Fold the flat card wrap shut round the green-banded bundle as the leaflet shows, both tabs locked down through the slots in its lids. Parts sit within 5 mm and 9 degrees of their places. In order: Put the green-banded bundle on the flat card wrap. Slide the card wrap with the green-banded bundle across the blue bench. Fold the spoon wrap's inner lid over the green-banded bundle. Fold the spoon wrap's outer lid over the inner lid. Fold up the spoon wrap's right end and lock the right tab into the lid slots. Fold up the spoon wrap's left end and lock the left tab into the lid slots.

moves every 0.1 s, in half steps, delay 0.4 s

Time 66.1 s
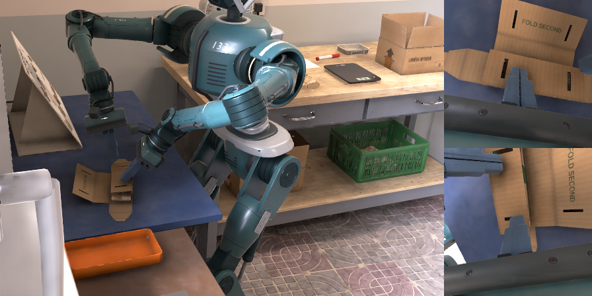C526 R437700638526593476405521479000e397633722 L443706619437577491485499599000e520629570

R417538491514502512500
R443566495515502513500
R472580499512502513500e507520461
R492556501508502509500
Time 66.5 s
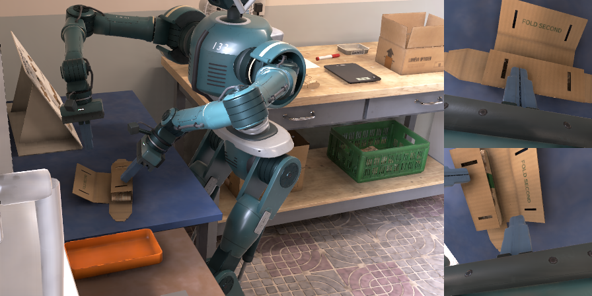C526 R418695635518597485403515482000e398628718 L443706619437577491485499599000e520630570

R497522500
hold
hold
R496516499507500492500
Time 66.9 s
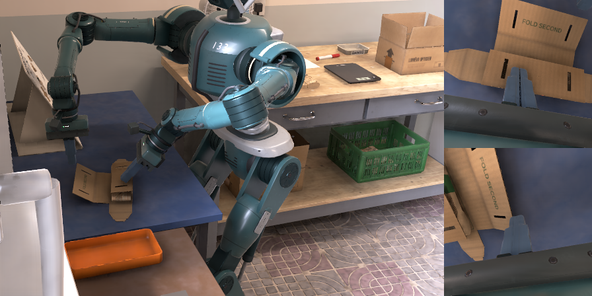C526 R408708634509599495402508484000e399632711 L443706619437577491485499599000e520630570

R493530499513500488500
R500538500512498486500
R508532499508498491500
R520508502505500494500
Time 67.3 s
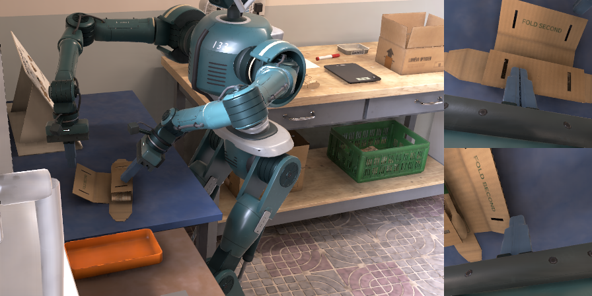C526 R408709634509600496402508485000e399632710 L443706619437577491485499599000e520630570

R527484502
R527472502
R527478502
R526482501
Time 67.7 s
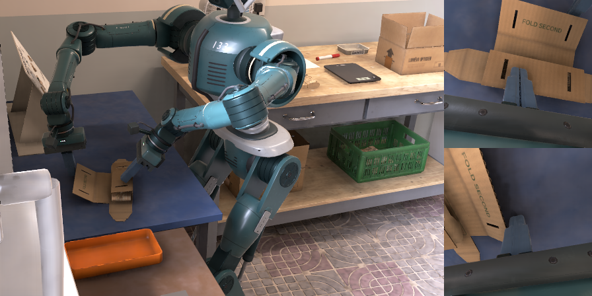C526 R409716635517598504403517485000e401637705 L443706619437577491485499599000e520630570

R524486503
R517492502
R507498501
hold
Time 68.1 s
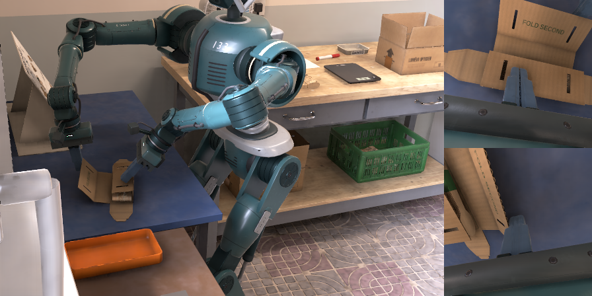C526 R414711635517598504403518485000e400635706 L443706619437577491485499599000e520630570

hold
R517490502496500499500 L506510500
R534478506491502498500 L507510498501502498500e507510498
R543472506489502491500 Le507512498
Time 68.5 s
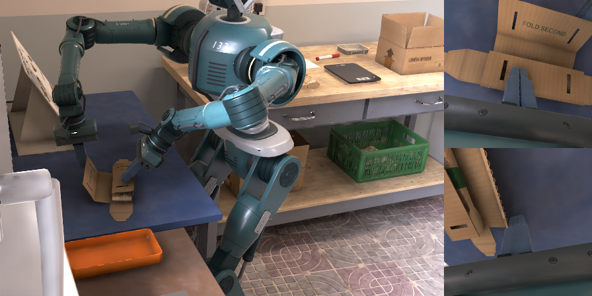C526 R416709636517598504403518485000e400633707 L443706619437577491485499599000e520630570

R543476506488500484500
R543480506486500480500
R543486506486498482500
R530492502491498489500 L504510501
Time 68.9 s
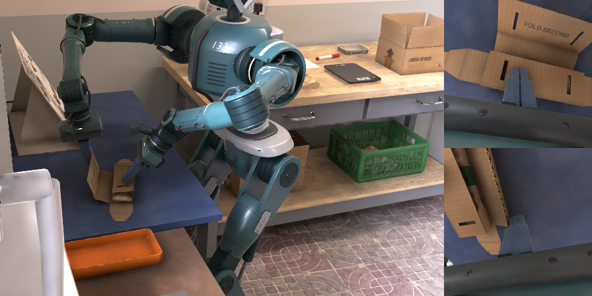C526 R421706636519598500403518485000e400632709 L444706619437577492486499599000e521630570

hold
hold
hold
R516502500491508498500 L506510500
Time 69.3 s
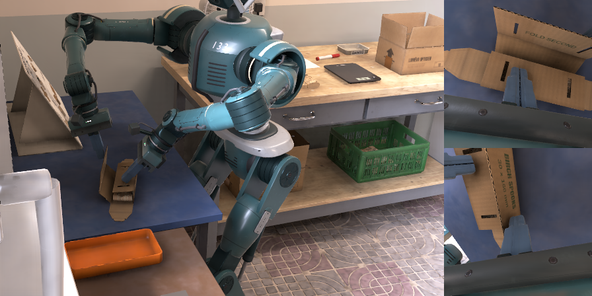C526 R430702638530595491406528482000e398633715 L444706619437577492486499599000e522631569

R531502504484514494500 L510510501
R543504506481512494500 L513510501
R543506503483506498500 L513510501
R534512501483502504500e498498514
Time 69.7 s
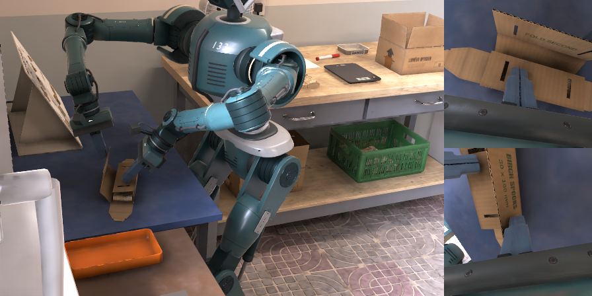C526 R430702638531595490406529482000e398634716 L444706619437577492486499599000e522631569

R526514501485502505500 L506512500501498496500
R513510501
R504506501
hold
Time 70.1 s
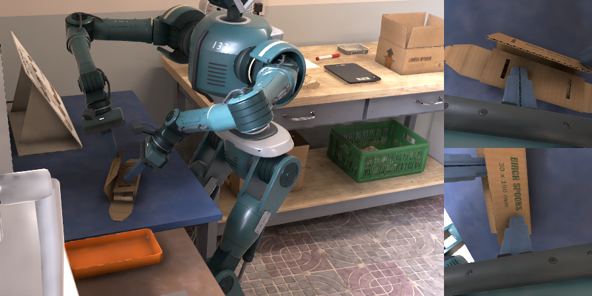C526 R439702638532591475405529485000e397635722 L446706619437577492486499599000e523631569

hold
hold
R494506500499508507500 L504512498
R489512501497514516500 L506512500
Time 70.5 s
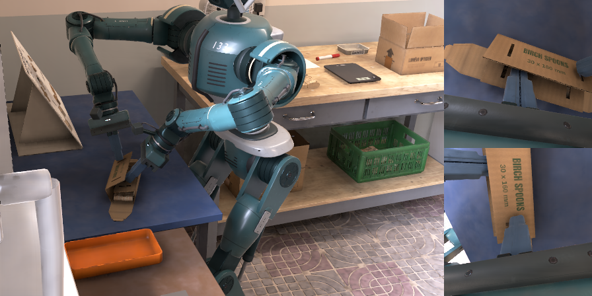C526 R441704638530590469405526484000e396635724 L446706619437577492486499599000e523631569

R489518501496514520500
R492522501497510521500
R494524500497508521500
R500524500500508518500
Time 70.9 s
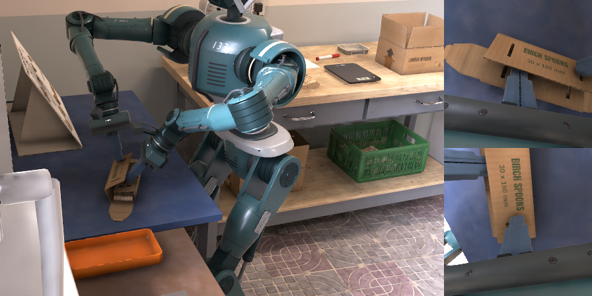C526 R440704638526591468403523488000e396634724 L446706619437577492486499599000e523631569

R508520499
R514510499
hold
R511510499501498498500
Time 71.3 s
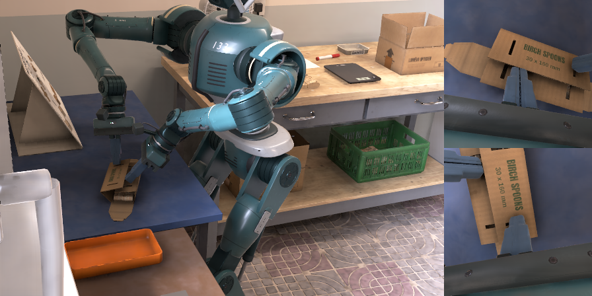C526 R439708638509593463400508495000e397633722 L447706619437577492486499599000e523631569

hold
L500510500
L503508500501502498500
R504510498 L510498501501516498500e528500493
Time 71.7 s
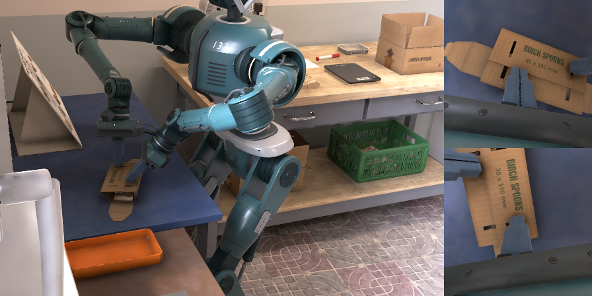C526 R440709638505593464400504497000e397633720 L447706619437577492485499599000e523631569

R503510500 L518486500500530497540e552492487
R500510500 L518480497498536496540e550484491
L510480498495536493540e538480493
L504484495494536492540e527480497
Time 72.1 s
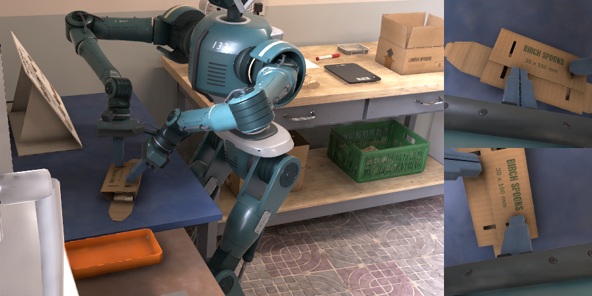C526 R440709638505593463400504496000e397633719 L447706619437577492487499599000e524631569

L504484493492536493540e517478502
L504486493492536493540e516476500
L502486491492536493540e513478501
L498488490494536492540e503482503
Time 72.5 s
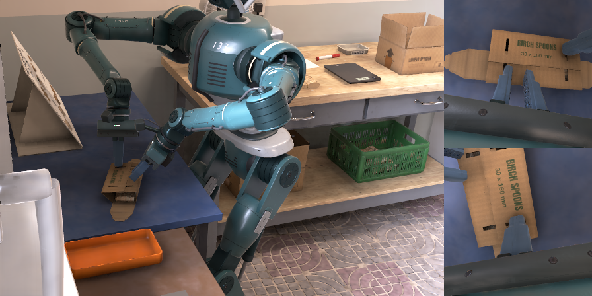C526 R440709638506593463400504496000e397633719 L451703619440580507512501599023e533628567

L498488490494536492540e500488503
L497490492492536493540
L495492490492536493538
L492494488492536493500
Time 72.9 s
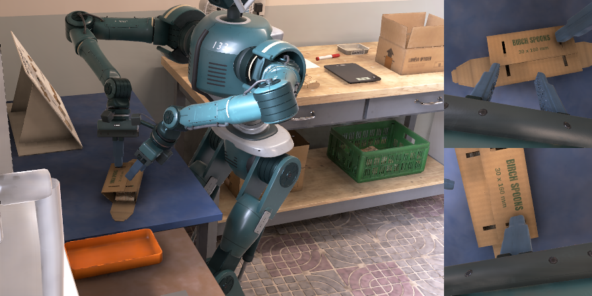C526 R440709638506593463400505496000e397633719 L452700618447583517537505593059e536624567

L491496489492536493500
L491500492492536493500
L489502491492536493500
L488504489494536492500
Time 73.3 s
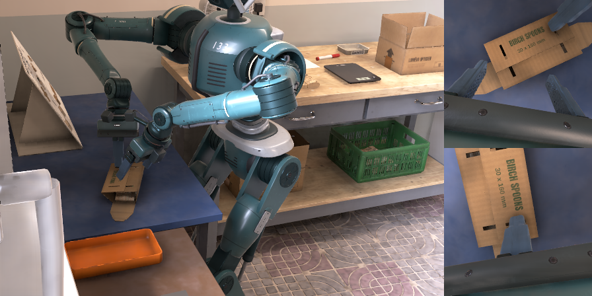C526 R440709638506593463400505496000e397633720 L451698616457587525560507580095e536621567

L488504489494536492500
L488504492494536495500
L488506492494536495500
L488508492492536493500
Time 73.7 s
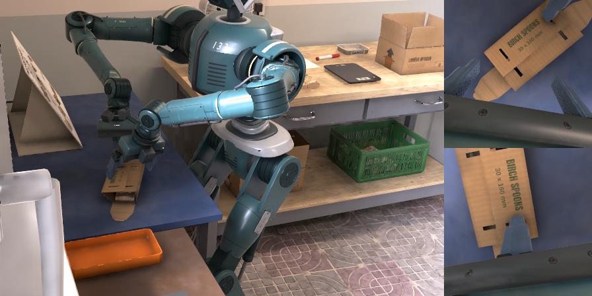C526 R440709638506593463400505496000e397633720 L450698614468590530578507562110e532622568

L487508491492536493500e460500513
L488508492492536493500
L489508491492536493500
L489510491492536493500
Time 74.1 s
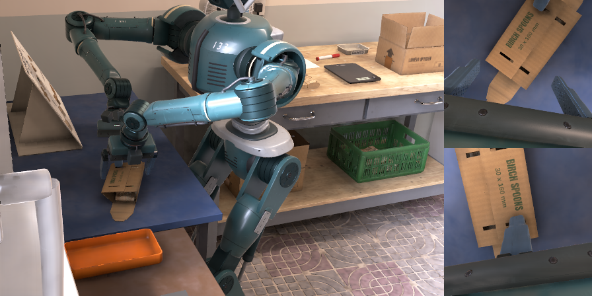C526 R440709638506593463400505496000e397633720 L448699612481593533592505539110e525625569

L488510489492532493500
L491506495495520496500
hold
hold
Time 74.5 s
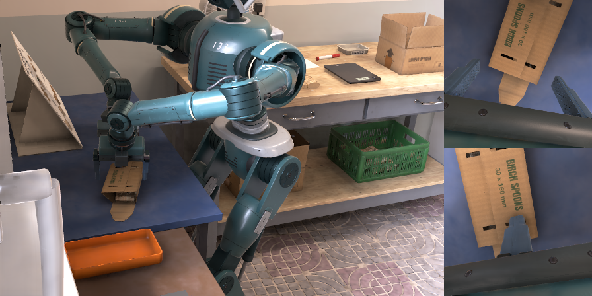C526 R440709638506593463400505496000e397633720 L446700610494595531599502513110e517625572

hold
L502538507
L504572514500498500496
L504578514
L499558507500498500486
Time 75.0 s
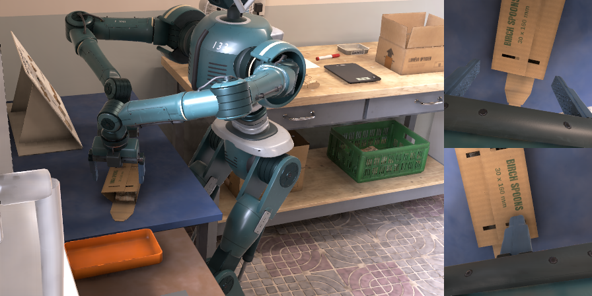C526 R440709638506593463400505496000e397633720 L445701609500596529600500501110e512627574

R504506501 L499532504
R509504502500502500500 L502512504500500500484
R513500501 L506500502
R514498502501500498500 L511498502498500499490
